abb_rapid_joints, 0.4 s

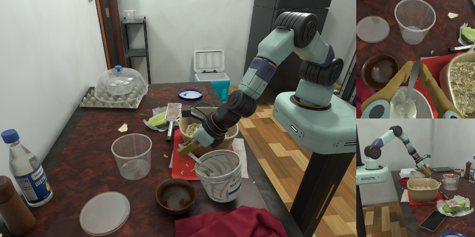R joints -27 47 98 -73 32 -58, 469 79 870, 55 -29 -78, -51 -86 -4, 13. Torso joints 708. Camera 534 583 1281, -8 -85 -51, -100 10 -1
MoveAbsJ [-26.7,47.2,98.1,-73.3,31.8,-57.8], vmax, fine, tool0;
g_MoveTo 12.6;
Set_torso [707.8];

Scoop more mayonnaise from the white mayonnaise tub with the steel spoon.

MoveAbsJ [-24.4,47.5,95.3,-55.3,28.2,-75.8], vmax, fine, tool0;
g_MoveTo 0.0;
